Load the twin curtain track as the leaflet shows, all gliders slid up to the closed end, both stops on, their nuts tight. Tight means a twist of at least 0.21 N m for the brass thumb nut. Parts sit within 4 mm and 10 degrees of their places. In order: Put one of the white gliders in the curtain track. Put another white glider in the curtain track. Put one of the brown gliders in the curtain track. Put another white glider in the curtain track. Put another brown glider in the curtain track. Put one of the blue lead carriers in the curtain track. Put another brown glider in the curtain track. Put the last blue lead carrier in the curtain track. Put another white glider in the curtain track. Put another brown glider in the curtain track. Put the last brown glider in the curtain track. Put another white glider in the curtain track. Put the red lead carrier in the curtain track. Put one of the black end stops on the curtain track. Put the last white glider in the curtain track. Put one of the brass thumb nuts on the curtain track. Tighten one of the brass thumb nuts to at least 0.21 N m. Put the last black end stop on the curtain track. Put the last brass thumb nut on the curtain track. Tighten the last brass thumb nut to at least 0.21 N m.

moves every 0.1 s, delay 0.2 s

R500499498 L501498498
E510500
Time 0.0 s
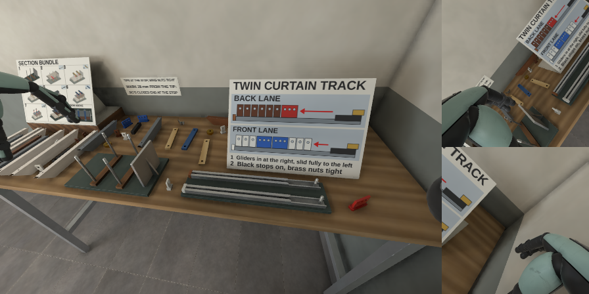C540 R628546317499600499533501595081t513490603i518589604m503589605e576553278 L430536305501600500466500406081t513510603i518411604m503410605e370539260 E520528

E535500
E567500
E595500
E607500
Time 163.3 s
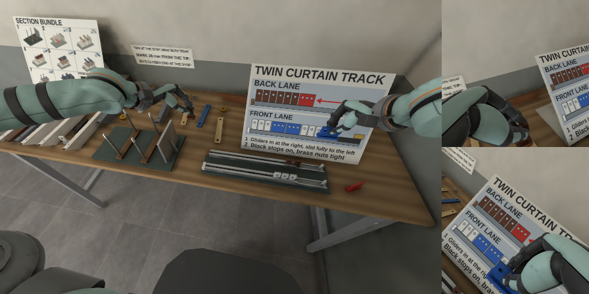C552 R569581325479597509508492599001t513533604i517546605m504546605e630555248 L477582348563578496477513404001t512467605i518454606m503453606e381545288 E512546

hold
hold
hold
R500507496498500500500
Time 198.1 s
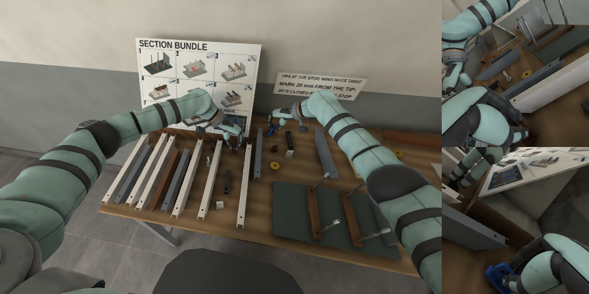C552 R551626372491599506422489562000t512532604i518545605m503546605e584581284 L510627348508597478400508500000t513466604i518453606m503453605e428575314 E512546

R501475495 L497472496500498501500
R503471492499506500500 L494470497500492501500
R504468489499512500500t501506498 L491468498499485500500
R504467486499514500500t501507497i500495498 L490466498499482500500e478474498
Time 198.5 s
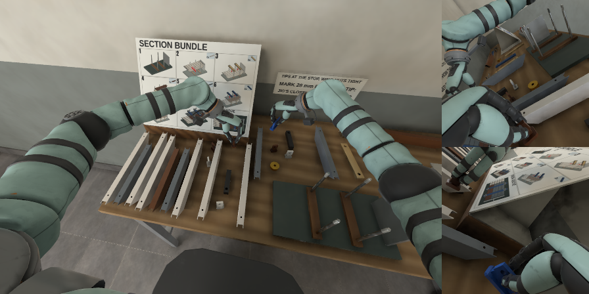C552 R552614370492599506425490565001t512532604i517545605m503546605e590578283 L509614347508597479400507494000t513466604i518453606m503453605e422567315 E512546

R504467485499515500500t501508497i500494498 L490465498499482501500
R504466485499515500500m500498499 L489466499499483501500
R504467485499515500500 L488468499500483500500
R505470484499516500500 L487471499500482500500
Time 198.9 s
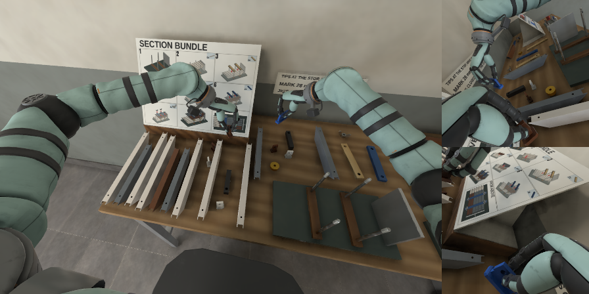C552 R553600364494600507441491580000t512533604i518545605m503546605e601573279 L504599348513597481406506467000t513466604i518453606m503453605e413555314 E512546

R505473482499516500500 L486474498499482500500
R507479479499515500500 L484481499499482501500t502491497
R508486475499515500500m500497499 L481488499499482501500
R509490474499515500500 L480491499499483501500
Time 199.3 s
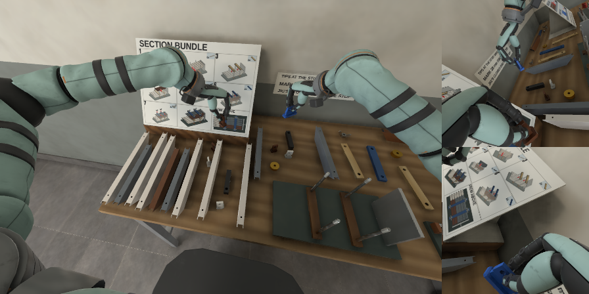C552 R556589357496600508462491592000t512534604i518544605m503545604e609567275 L498589348517597485419505442000t513466604i518453606m503453605e405545310 E512546

R510491473498515500500 L480492499499483501500
R510492473498515500500 L479493499499482501500
R510492473498516499500 L479493499500482501500
R510492472498516499500 L480493499500482501500
